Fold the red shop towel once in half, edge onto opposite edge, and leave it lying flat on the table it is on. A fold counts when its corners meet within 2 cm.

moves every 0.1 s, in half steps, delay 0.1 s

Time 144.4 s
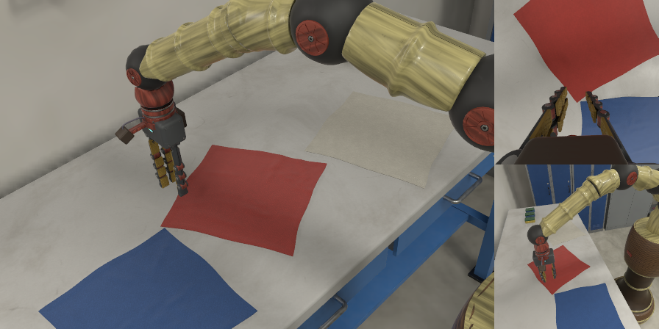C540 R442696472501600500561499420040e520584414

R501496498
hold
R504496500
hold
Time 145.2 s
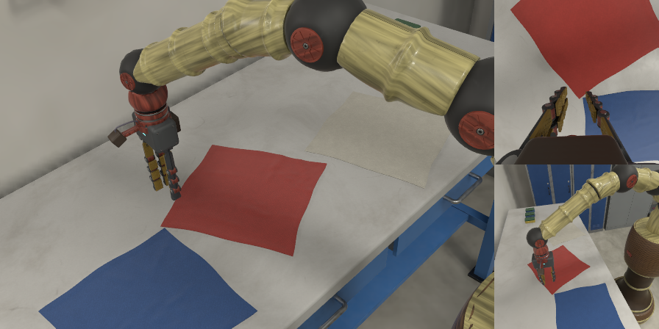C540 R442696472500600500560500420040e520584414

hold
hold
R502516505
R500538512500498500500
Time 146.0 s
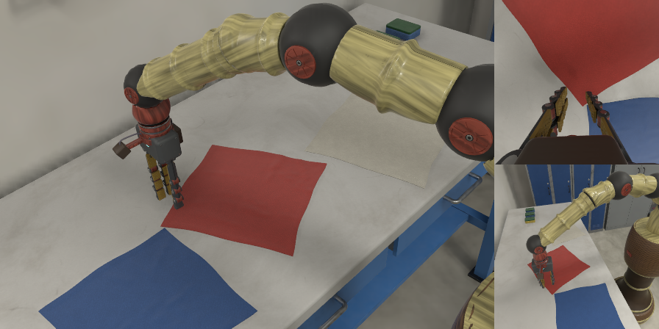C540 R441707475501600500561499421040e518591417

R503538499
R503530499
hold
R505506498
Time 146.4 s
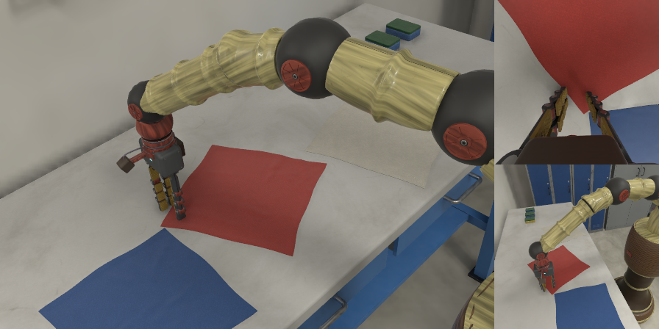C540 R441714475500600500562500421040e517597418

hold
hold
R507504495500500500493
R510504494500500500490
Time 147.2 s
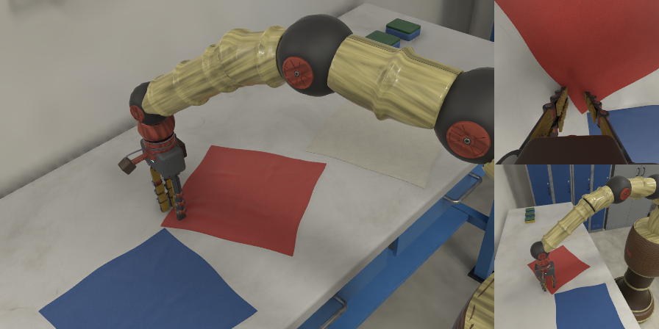C540 R442714474500600501562501421036e517595417

R512506491498500499490
R512506491500500500490
R513508489500500500490
R510508490498500499490
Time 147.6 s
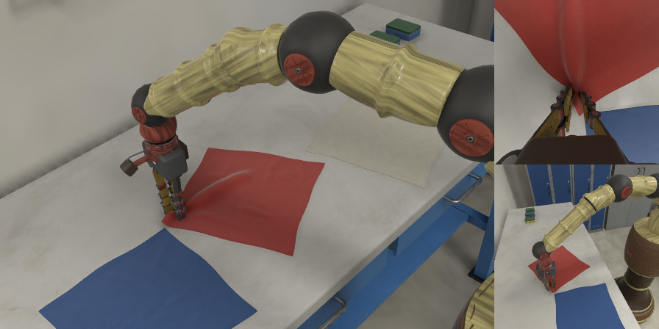C540 R443714472500600501562501421017e518594417

R508506493498500499492
R506506497498500499494
hold
hold
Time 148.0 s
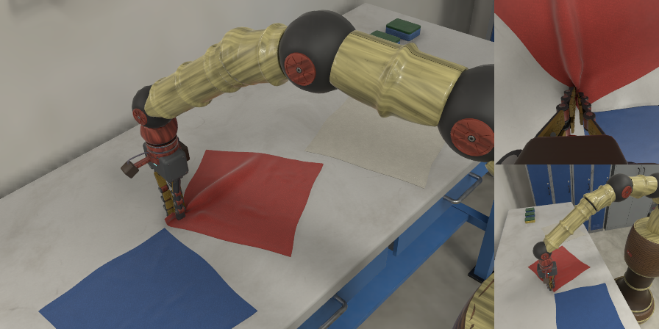C540 R443715471501600500562500421005e518593416

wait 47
R513486493499500502500
R520466488
R523450488
R523444488500498500500
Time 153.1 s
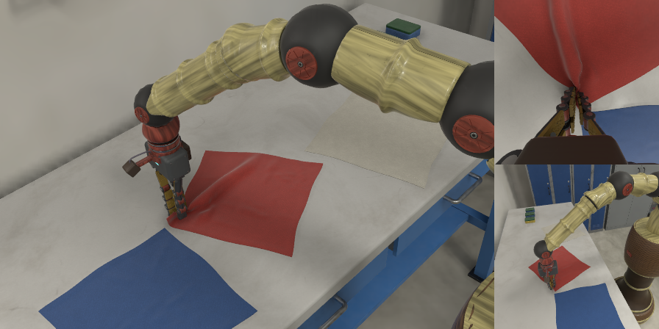C540 R445711470500600500562500421004e520587415

R525448488
R525450488500496500500
R527454488498494499500
R529454489498494499500
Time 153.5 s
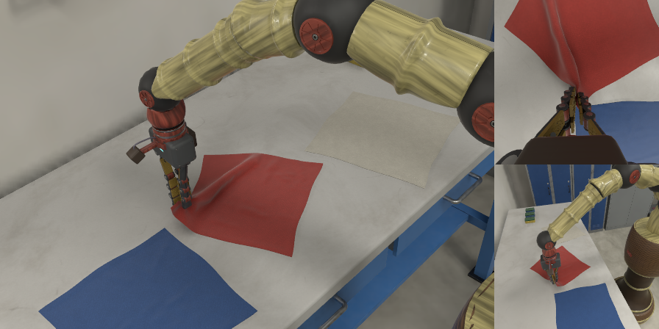C540 R450701467499600500564501423004e525577412

R533454486500492500500
R536454484500488500500
R543458480501484498500
R550464480501480498500
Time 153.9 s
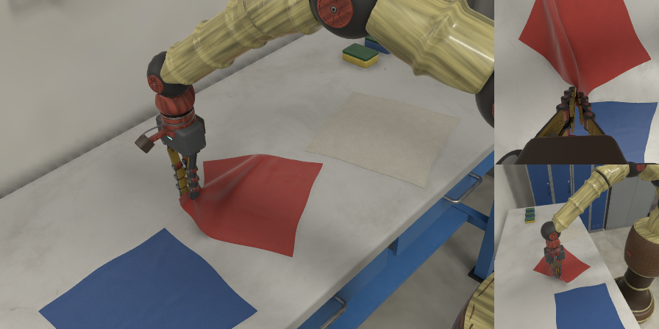C540 R457692464499600501569501427004e531567409

R555470480500474500500
R556474481501468503500
R559480480503466504500
R560486478503464504500
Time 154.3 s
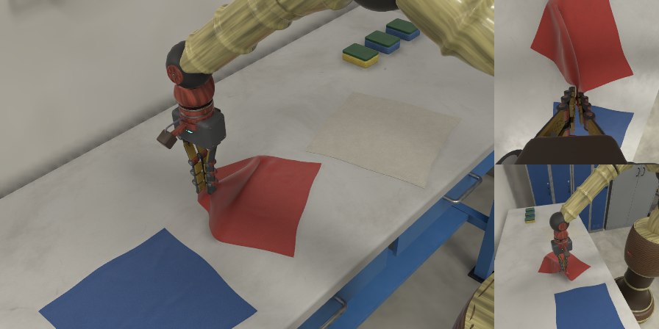C540 R466687461498600501580502440004e537560405

R561494481503464504500
R561504481503464506500
R563514482502464508495
R562518484502464508500
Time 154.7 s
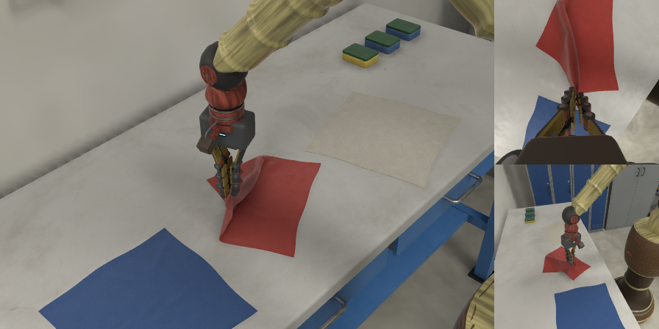C540 R478687456494600503593507463004e546552401

R562526484502466508500
R559530485501466510500
R556538485500468512500
R550540489500472512500
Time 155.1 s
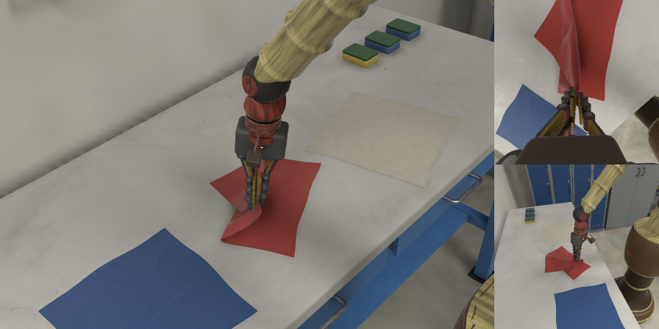C540 R490693453486599502598514488003e553549401

R543546489500476512500
R537546491499478513500
R534546492498482512500
R532542492499484511500
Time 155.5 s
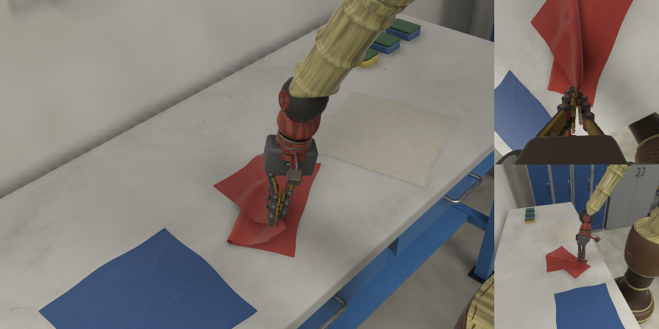C540 R499704450476597498597524507002e558553405

R526538494499486511500
R520534493499488511500
R512520495
R505506498501498503500
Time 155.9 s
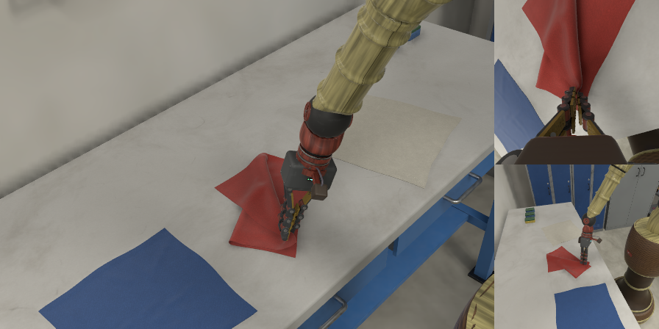C540 R504712449469595494594531516002e561559407

hold
hold
hold
hold
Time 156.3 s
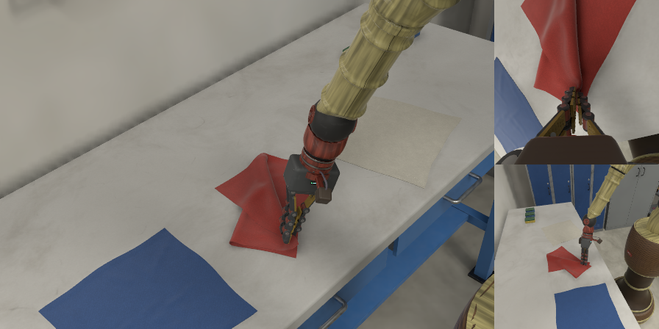C540 R504712449469595495594532516002e561559407

R504496497
R505498498
R505498498
hold
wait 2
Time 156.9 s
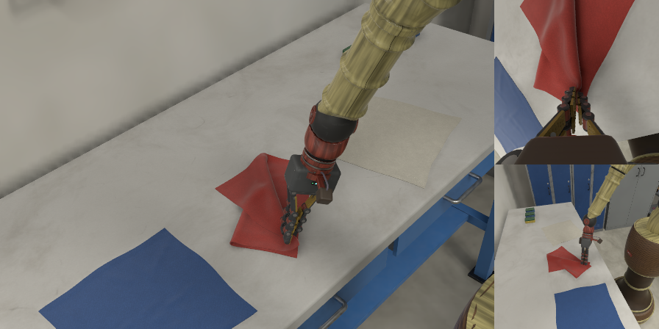C540 R504713448469595495594532516002e561559407

R501496498500498500514
hold
hold
hold
hold
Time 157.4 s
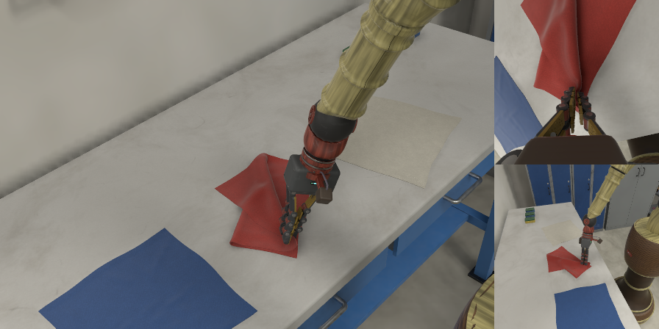C540 R504712448469595494593531517009e561559407

hold
R507490499502500501507
R513478498
R515466497500502500508
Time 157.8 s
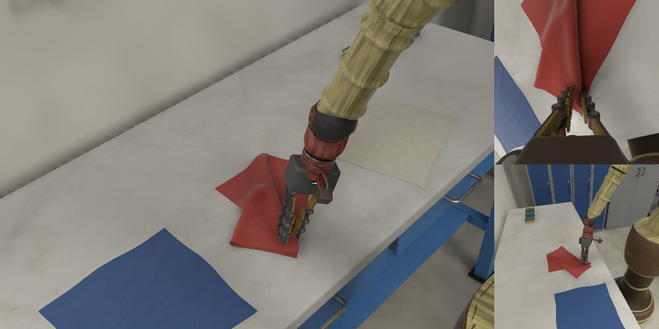C540 R504712448469595495593531517019e561558407

R513460501498504499500
R508458507500508496503
R505454507501512489500
R495450513501516487504
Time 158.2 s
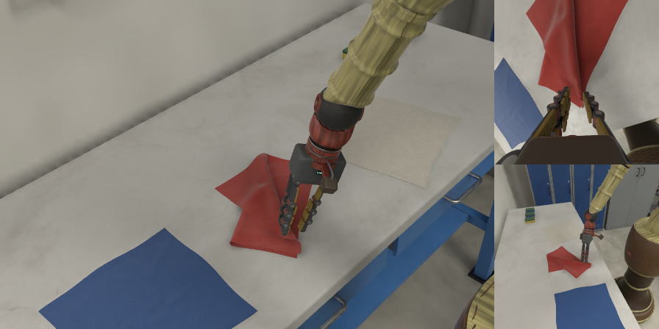C540 R507705449470595496594530514029e564553404

R486448522502518485500
R473452536502516485504
R459458550501514487500
R448468561500512488500
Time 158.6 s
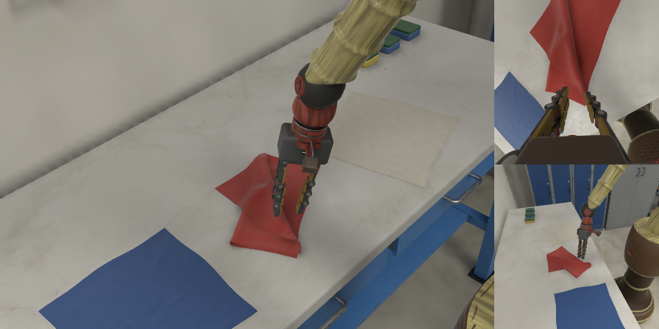C540 R504695453479598500598521503036e562547402

R443474567500508491500
R438478571499508493504
R437484573499510493500
R437490577500512491500
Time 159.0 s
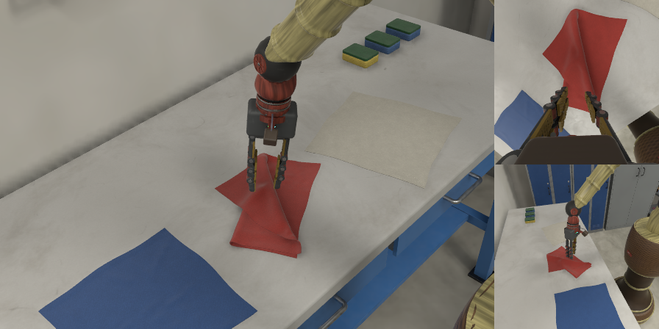C540 R492690467487599500599513496040e554551408

R437498577500514491500
R439504578500516491500
R442512575500518491500
R444516572501516494500
